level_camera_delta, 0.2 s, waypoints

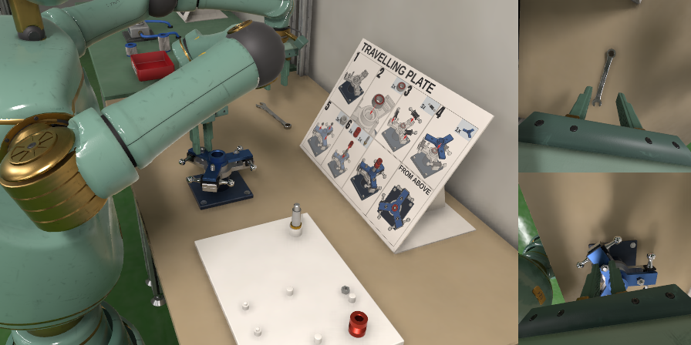R -124 556 931, 1 100 -1, 87 0 49, 16. L 44 546 1246, 0 100 -1, -86 0 -52, 44. Base. Camera 640, 0 56 83, 100 0 0

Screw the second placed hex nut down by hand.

R501500501500500500492 B500500500
